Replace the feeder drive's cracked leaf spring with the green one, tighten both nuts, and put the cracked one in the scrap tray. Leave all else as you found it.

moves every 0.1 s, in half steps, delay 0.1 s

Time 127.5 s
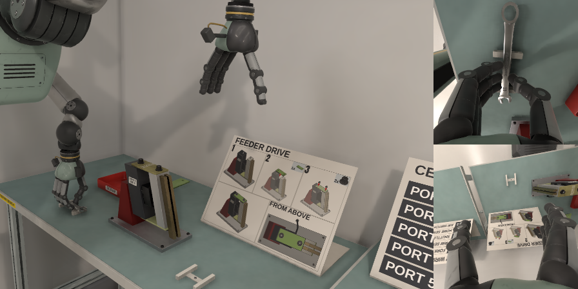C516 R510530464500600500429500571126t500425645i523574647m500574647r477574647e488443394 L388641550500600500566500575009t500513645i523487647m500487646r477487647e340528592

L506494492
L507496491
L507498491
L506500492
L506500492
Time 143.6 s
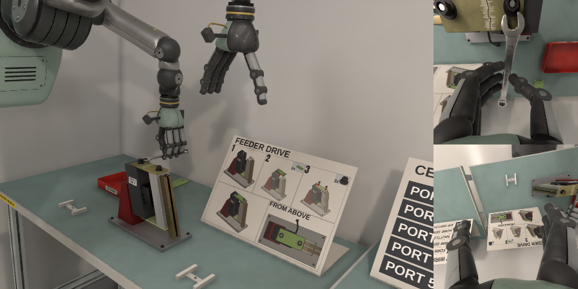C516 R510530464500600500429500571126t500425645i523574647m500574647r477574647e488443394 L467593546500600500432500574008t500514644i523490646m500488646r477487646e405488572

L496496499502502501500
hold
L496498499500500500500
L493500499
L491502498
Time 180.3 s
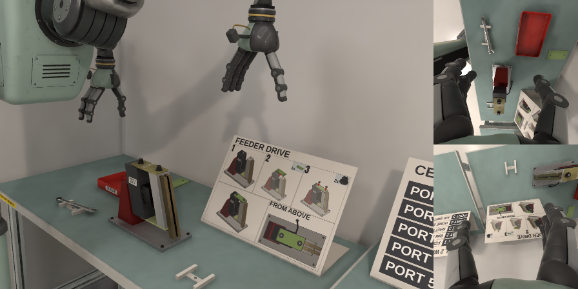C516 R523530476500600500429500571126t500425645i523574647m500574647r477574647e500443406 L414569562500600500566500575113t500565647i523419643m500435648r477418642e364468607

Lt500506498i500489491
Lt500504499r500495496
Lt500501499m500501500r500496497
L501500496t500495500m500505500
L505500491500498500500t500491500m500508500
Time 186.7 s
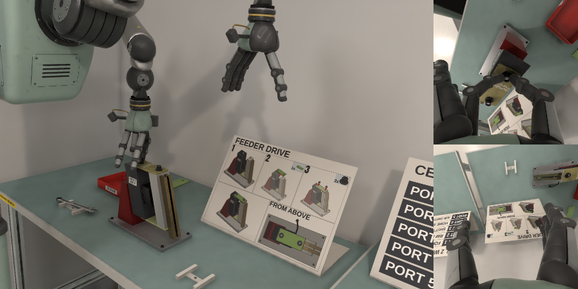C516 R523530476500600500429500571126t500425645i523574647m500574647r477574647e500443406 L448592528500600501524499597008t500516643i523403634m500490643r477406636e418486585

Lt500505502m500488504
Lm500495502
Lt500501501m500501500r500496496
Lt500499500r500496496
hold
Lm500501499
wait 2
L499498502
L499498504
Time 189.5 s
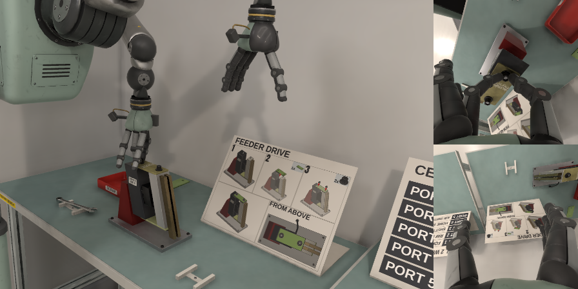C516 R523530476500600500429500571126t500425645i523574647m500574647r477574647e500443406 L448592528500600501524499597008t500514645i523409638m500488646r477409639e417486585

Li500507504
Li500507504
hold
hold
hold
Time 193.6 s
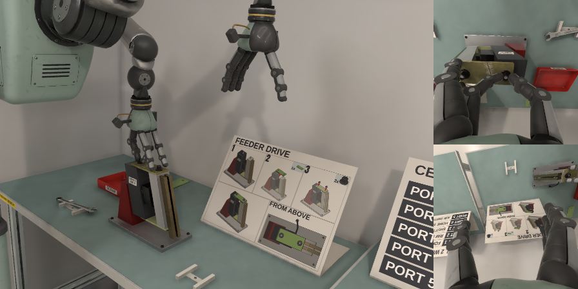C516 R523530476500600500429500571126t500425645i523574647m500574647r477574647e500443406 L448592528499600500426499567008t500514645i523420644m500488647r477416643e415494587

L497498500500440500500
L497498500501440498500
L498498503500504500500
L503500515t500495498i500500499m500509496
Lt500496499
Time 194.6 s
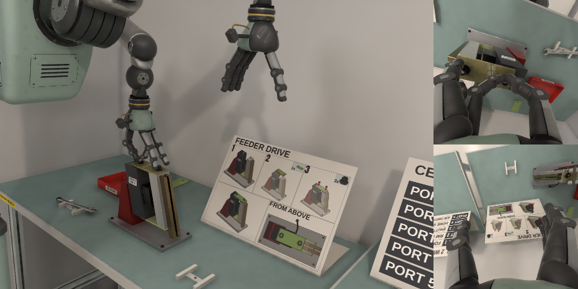C516 R522530476500600500429500571126t500425645i523574647m500574647r477574647e500442407 L447591526498600498413499549000t500507643i523422645m500497643r477416643e415497588

Lt500510502i500478486m500488503r500483488
Lt500510502m500487504r500485489
Lt500510502i500486490m500487504
Lt500505501m500493502
Lt500502500m500498500r500496497
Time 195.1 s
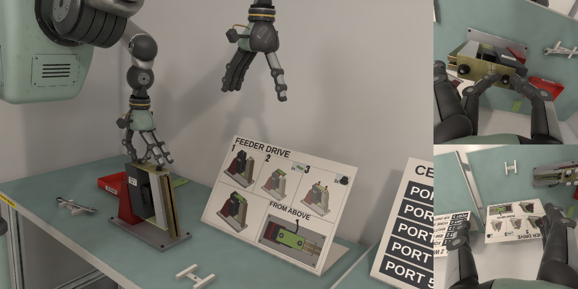C516 R523530476500600500429500571126t500425645i523574647m500574647r477574647e500443406 L447592526498600498413499549016t500517645i523399630m500484647r477403634e415497588

Lm500501499r500496497
Lr500496496
Lm500501500r500497497
Lr500497497
Lr500497498
hold
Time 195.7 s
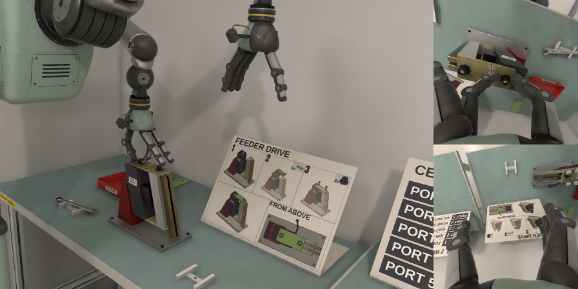C516 R523530476500600500429500571126t500425645i523574647m500574647r477574647e500443406 L447592526498600498413499549016t500518645i523397629m500484647r477401632e415497588

Lr500496497
Lr500498498
hold
Lr500499499
hold
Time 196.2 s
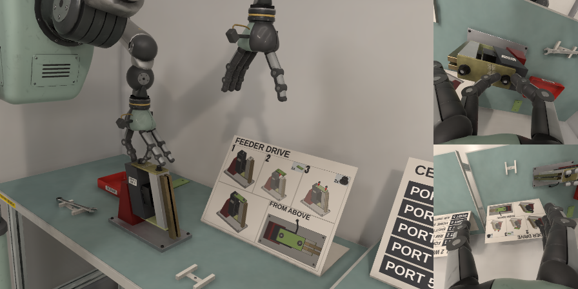C516 R523530476500600500429500571126t500425645i523574647m500574647r477574647e500443406 L447592526498600498413499549016t500518645i523397629m500484647r477399630e415497588

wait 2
L499500504500502500500
L501500508
L501498508500502500500
L499498504
L500498503
hold
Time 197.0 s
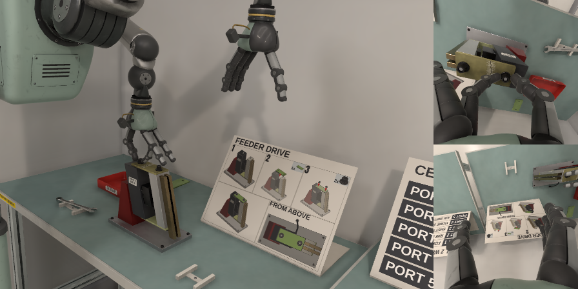C516 R523530476500600500429500571126t500425645i523574647m500574647r477574647e500443406 L448592528498600498414499550016t500518645i523397629m500484647r477398630e415496588

L499498502
L498500503
hold
hold
hold
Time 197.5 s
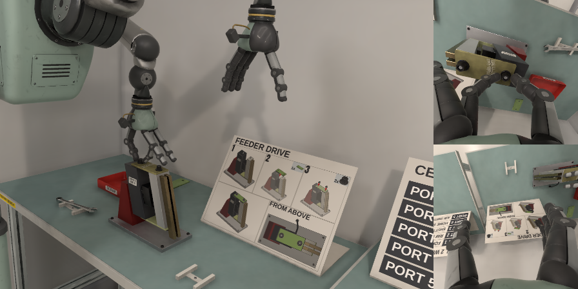C516 R523530476500600500429500571126t500425645i523574647m500574647r477574647e500443406 L448592528498600498414499550016t500518645i523397629m500484647r477398630e414496588

Lt500498500m500503500r500499499
Lt500496500m500505500
Lm500505500
Lt500496501m500505500
Lt500501500m500502499
Lt500497499i500501501m500507497r500500499
Lt500494497i500504504m500512495r500503502
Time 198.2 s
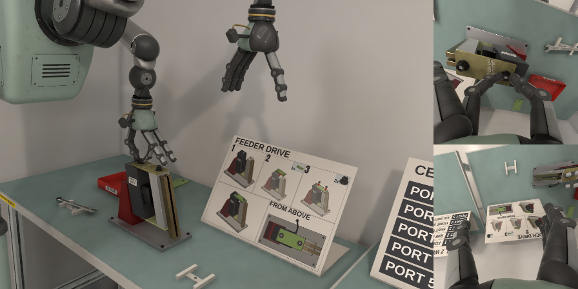C516 R523530476500600500429500571126t500425645i523574647m500574647r477574647e500443406 L448592528498600498414499550010t500515645i523397629m500487647r477399631e414496588

Lt500492497i500507506m500514494r500506505
Li500507506r500506505
Lt500492497i500506505m500514494r500505503
Li500507505r500504503
Li500506505
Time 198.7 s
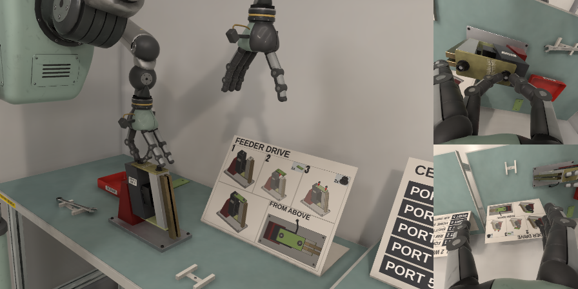C516 R523530476500600500429500571126t500425645i523574647m500574647r477574647e500443406 L448592528498600498414499550008t500514645i523404635m500488647r477408638e414496588

Lr500505503
Li500504502r500502501
hold
Lr500502501
Li500498499r500504502
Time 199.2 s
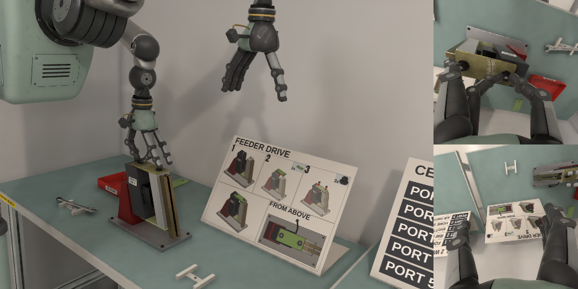C516 R523530476500600500429500571126t500425645i523574647m500574647r477574647e500443406 L448592528498600498414499550008t500514645i523413641m500488647r477412641e414496588

hold
Lr500504502
Lr500504502
hold
hold
L497498500r500503501
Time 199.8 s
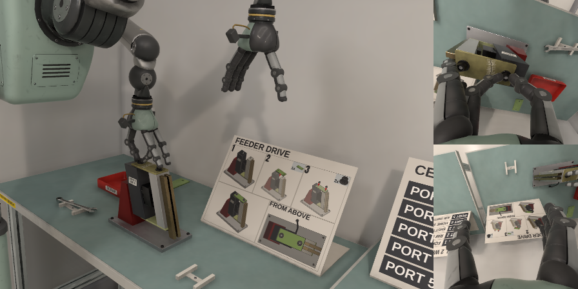C516 R523530476500600500429500571126t500425645i523574647m500574647r477574647e500443406 L448592528498600498414499550008t500514645i523411640m500488647r477419644e414496589

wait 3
L497498500500498500500
L497498500500490500500
L497498500501482498500
L497498500501480498500
L497498500500480500500
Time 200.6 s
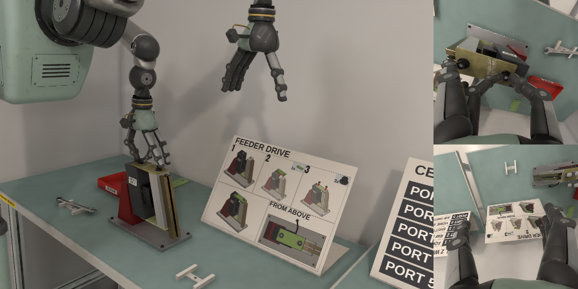C516 R523530476500600500429500571126t500425645i523574647m500574647r477574647e500443406 L448592528498600498410499544008t500514645i523411640m500488647r477421645e414497589

L497498500500480500500
L497498500500480500500
L497498500500480500500
L497498500500480500500
L497498500500482500500
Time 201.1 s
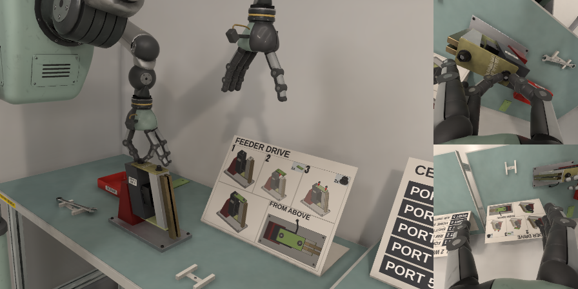C516 R523530476500600500429500571126t500425645i523574647m500574647r477574647e500443406 L448592528499600498404499527008t500514645i523411640m500488647r477421645e414498589

L497498500498482499500
L497498500498480499500
L497498500500480500500
L497498500500480500500
L497498500501480498500
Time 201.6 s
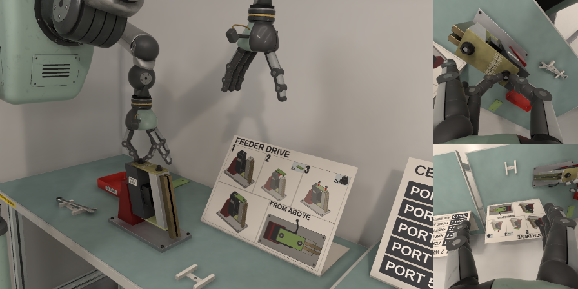C516 R523530476500600500429500571126t500425645i523574647m500574647r477574647e500443406 L448592528499600497400500509008t500514645i523411640m500488647r477421645e413500590

L497498500501482498500
L497498500500482500500
L497498500500480500500
L497498500500484500500
L497498500500492500500
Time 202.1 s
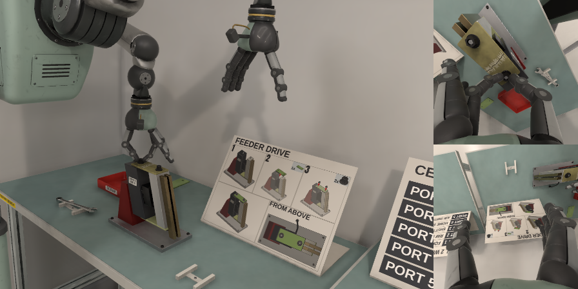C516 R523530476500600500429500571126t500425645i523574647m500574647r477574647e500443406 L448592528500600497400500490008t500514645i523411640m500489647r477421645e413501590

hold
hold
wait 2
L497496500e503486500
Re502500504 L497494500
hold
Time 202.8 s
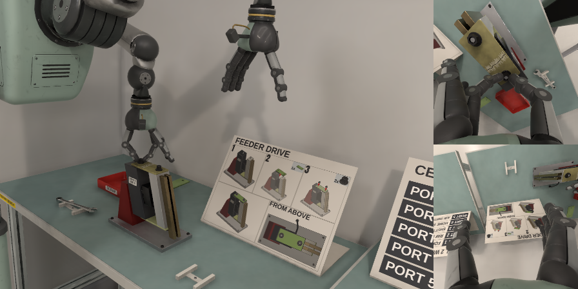C516 R523530476500600500429500571126t500425645i523574647m500574647r477574647e500443406 L448592528500600497401500487008t500515645i523411640m500489647r477421645e413500590

R496498499 L497500500
hold
hold
R497498500
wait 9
L498500499
hold
hold
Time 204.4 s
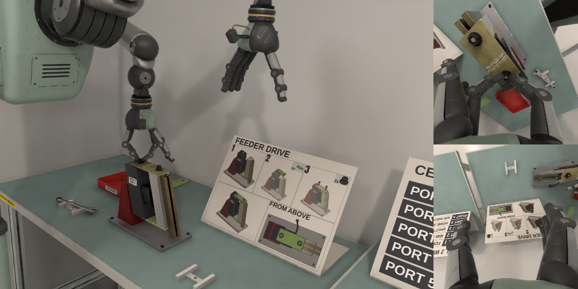C516 R522530476500600500429500571126t500425645i523574647m500574647r477574647e500443406 L448592528500600497401500487008t500515645i523411640m500489646r477421645e413499589

hold
L497498500t500495498m500509497r500501500
Lt500499499m500502499r500501500
Lt500501500m500499500r500499500
Lr500499500
Lt500501500m500499500
Lt500501500m500499500
Lt500502500m500498500
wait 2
Li500494496m500498500r500490495
Lt500499500i500491493r500486492
Li500493494r500483489
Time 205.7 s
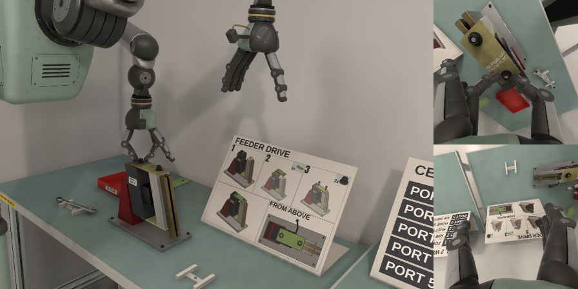C516 R523530476500600500429500571126t500425645i523574647m500574647r477574647e500443406 L449591528500600497401500487016t500518645i523409639m500485647r477417643e413499590

Lr500487491
Li500496497r500489492
Li500489491
Lr500496497
Li500493494
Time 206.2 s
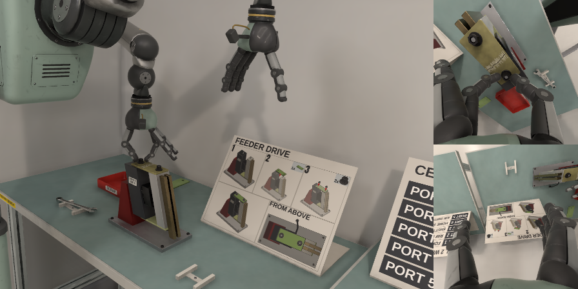C516 R523530476500600500429500571126t500425645i523574647m500574647r477574647e500443406 L449591528500600497401500487016t500517645i523402633m500484647r477399630e413499590

Lt500501500i500498498
Lr500499499
hold
L497500500500508500500
L497500500500530500500
L496498499500552500500r500498498
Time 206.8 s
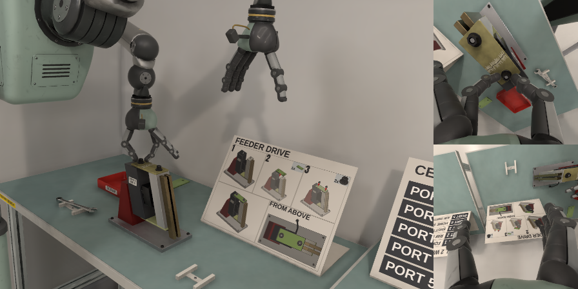C516 R523530476500600500429500571126t500425645i523574647m500574647r477574647e500443406 L449592528500600497400500492016t500518645i523398629m500484647r477399631e413499590

L496498499500562500500
L496498502500562500500
L498500503500562500500
L497500500500562500500
L497498500500560500500
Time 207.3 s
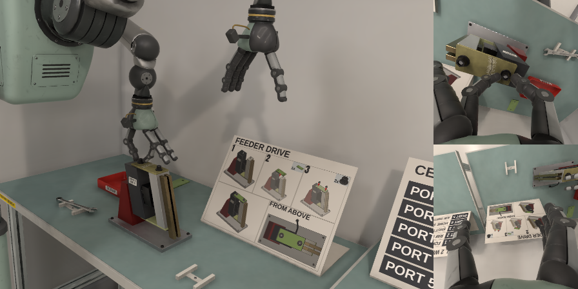C516 R523530476500600500429500571126t500425645i523574647m500574647r477574647e500443406 L448592528498600498412499547016t500518645i523398629m500484647r477399631e414496589

L497498500500562500500
L497498500500562500500
L497498500498562499500
L497498500498560499500
L497500500501560498500
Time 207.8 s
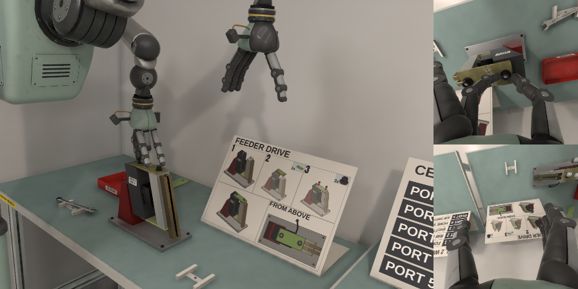C516 R523530476500600500429500571126t500425645i523574647m500574647r477574647e500443406 L448591529497600499452500588016t500518645i523398629m500484647r477399631e415494588

L497500498501562498500
L496498499500562500500
L497498500500562500500
L497498500500562500500
L497498500500562500500
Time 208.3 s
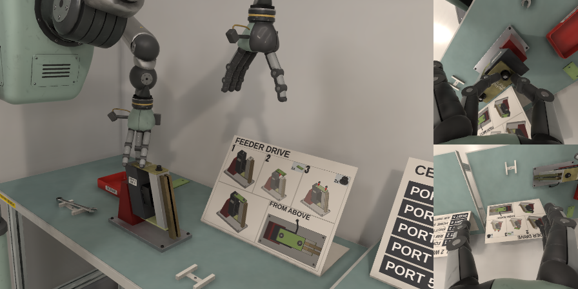C516 R523530476500600500429500571126t500425645i523574647m500574647r477574647e500443406 L448592528498600501508500600016t500518645i523398629m500484647r477399631e416491586

L496498499500562500500
L496500499500562500500
L497500500500560500500
L498498499500560500500
L497498498500560500500
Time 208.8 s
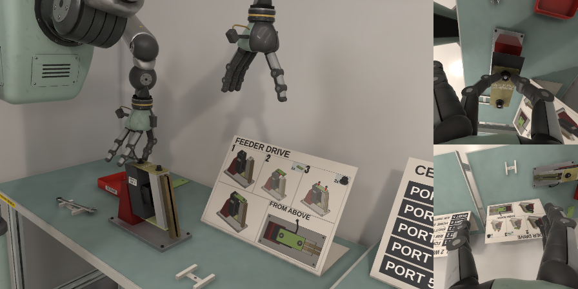C516 R523530476500600500429500571126t500425645i523574647m500574647r477574647e500443406 L448592529498600502562500579016t500518645i523398629m500484647r477399631e418488585

L496498499498562499500
L497498500498562499500
L497500500500560500500
L497500500500560500500
L497498500501554498500
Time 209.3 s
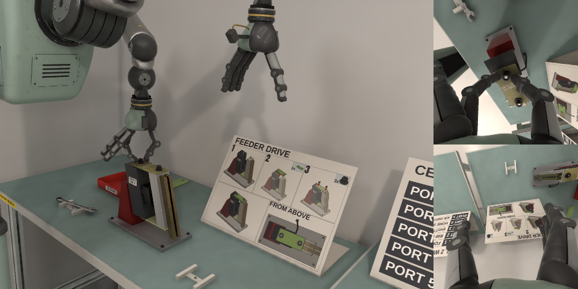C516 R522530476500600500429500571126t500425645i523574647m500574647r477574647e500443406 L448592528499600502595500532016t500518645i523398629m500484647r477399631e419485584

L497498500501530498500
L498498499500508500500
hold
L497498500
hold
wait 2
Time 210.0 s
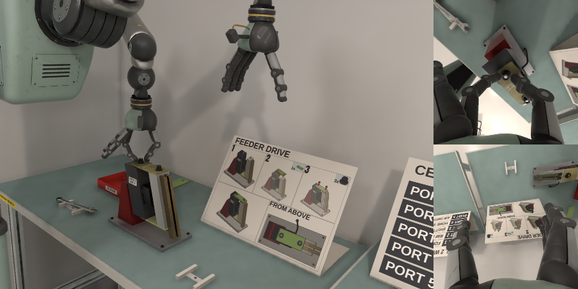C516 R523530476500600500429500571126t500425645i523574647m500574647r477574647e500443406 L448591528500600503599500513016t500518645i523398629m500484647r477399631e419484583

Lt500498500m500503500r500498498
Lt500495500m500506500
hold
Lt500495500m500506500
L497500500t500499500m500503499
Lt500496498i500502501m500508496r500499499
Lt500493497i500506505m500512494r500502501
Lt500492496i500506505m500514493r500505504
Li500506505m500514494r500507505
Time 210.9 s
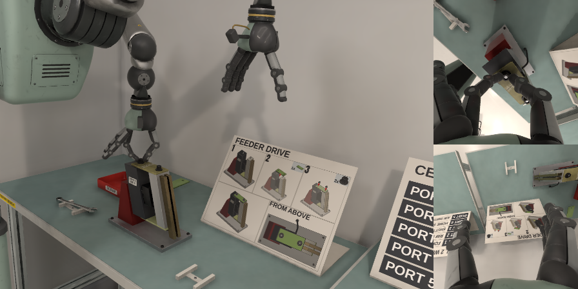C516 R523530476500600500429500571126t500425645i523574647m500574647r477574647e500443406 L448592528500600503599500513009t500514645i523401632m500488647r477403634e419484583

L497498500t500492497i500506505r500505504
Li500507505r500503502
Li500507504
Li500507504
Li500507504r500502501
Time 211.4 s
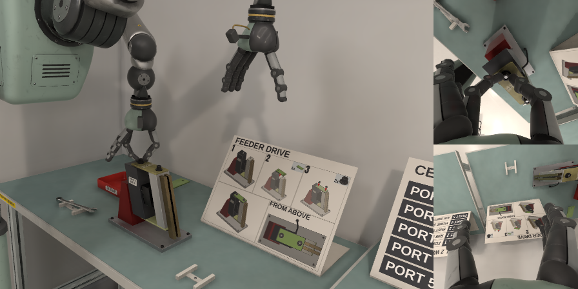C516 R523530476500600500429500571126t500425645i523574647m500574647r477574647e500443406 L448592528500600503599500513008t500514645i523411639m500488646r477411640e419484583

Li500507504r500504502
Li500507504
Li500506503r500504502
Li500505502r500505502
hold
Lr500505502
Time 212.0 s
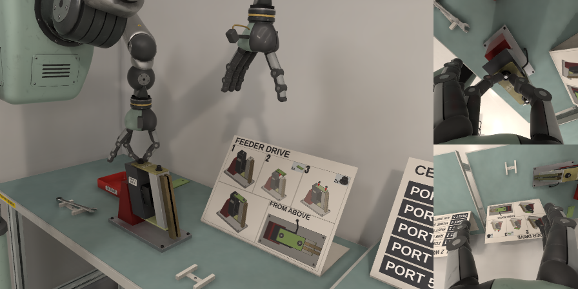C516 R523530476500600500429500571126t500425645i523574647m500574647r477574647e500443406 L448592528500600503599500513008t500514645i523422645m500488646r477417643e419484583

Lr500504502
hold
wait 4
L497498500500490500500
L497498500500460500500
L497498500500434500500
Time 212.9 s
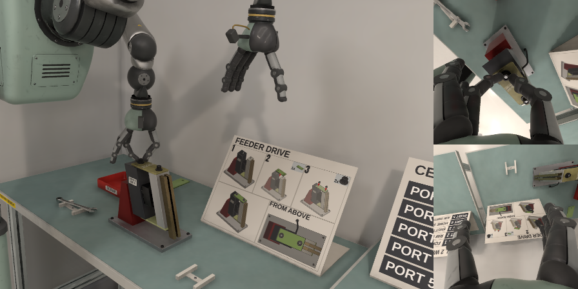C516 R523530476500600500429500571126t500425645i523574647m500574647r477574647e500443406 L448592528499600503598500520008t500514645i523423645m500488646r477422645e419484583

L497498500500422500500
L497498500500422500500
L497498500501422498500
L497498500501420498500
L497498500500422500500
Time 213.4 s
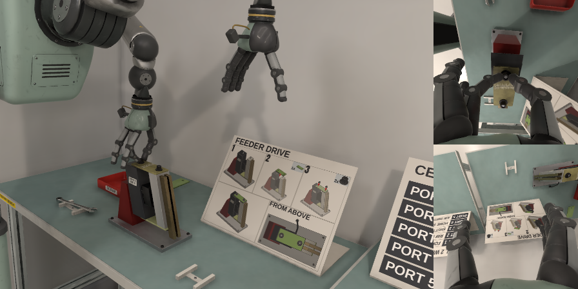C516 R523530476500600500429500571126t500425645i523574647m500574647r477574647e500443406 L448591528498600502560500580008t500514645i523423645m500488647r477422645e418489585

L497500500500420500500
L497500500500420500500
L497498500500422500500
L497498500500420500500
L497498500500422500500
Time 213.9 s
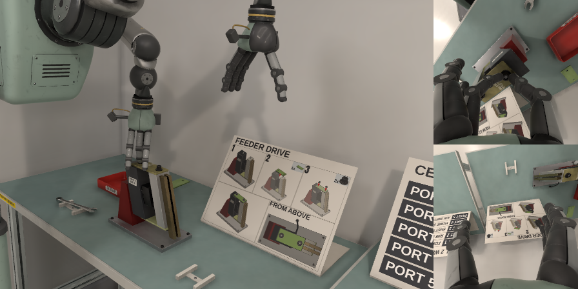C516 R523530476500600500429500571126t500425645i523574647m500574647r477574647e500443406 L448591528497600500489500599008t500514645i523423645m500488647r477422645e416495587

L497498500500422500500
L497500500500422500500
L499500502501418498500
L494500501500420500500
L496498499500420500500
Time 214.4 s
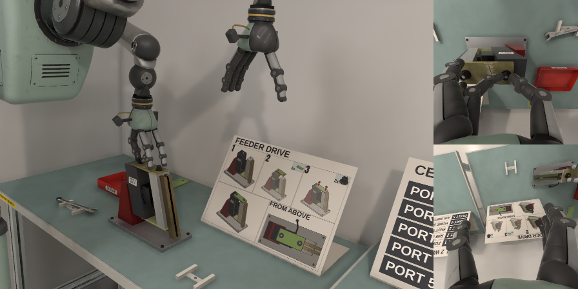C516 R523530476500600500429500571126t500425645i523574647m500574647r477574647e500443406 L448591528499600498425500566008t500514645i523423645m500489646r477420644e413500589

L496498499502422501500
L498498503502418501500
L497500498500528500500
hold
hold
